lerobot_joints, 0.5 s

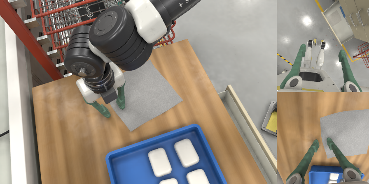R joints -31 142 1 42 -36 63 53, 646 -729 16, 0 0 -100, -85 52 0, 30. L joints 164 -7 -79 105 -84 38 -152, 347 -69 208, 0 0 -100, 0 -100 0, 124. Torso joints 317. Camera 824 -492 605, -37 -29 -88, -46 88 -10
{"right_j1.pos": -31.2, "right_j2.pos": 142.0, "right_j3.pos": 1.2, "right_j4.pos": 41.9, "right_j5.pos": -35.7, "right_j6.pos": 62.8, "right_j7.pos": 53.5, "right_grip.pos": 25, "left_j1.pos": 164.0, "left_j2.pos": -6.5, "left_j3.pos": -79.1, "left_j4.pos": 105.0, "left_j5.pos": -83.6, "left_j6.pos": 38.5, "left_j7.pos": -152.5, "left_grip.pos": 100, "t1.pos": 316.8}

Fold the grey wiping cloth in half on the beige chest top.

{"right_j1.pos": -30.3, "right_j2.pos": 141.4, "right_j3.pos": 1.8, "right_j4.pos": 44.3, "right_j5.pos": -36.2, "right_j6.pos": 60.8, "right_j7.pos": 53.4, "right_grip.pos": 10, "left_j1.pos": 164.0, "left_j2.pos": -6.7, "left_j3.pos": -79.3, "left_j4.pos": 104.6, "left_j5.pos": -83.7, "left_j6.pos": 38.5, "left_j7.pos": -152.8, "left_grip.pos": 100, "t1.pos": 316.4}
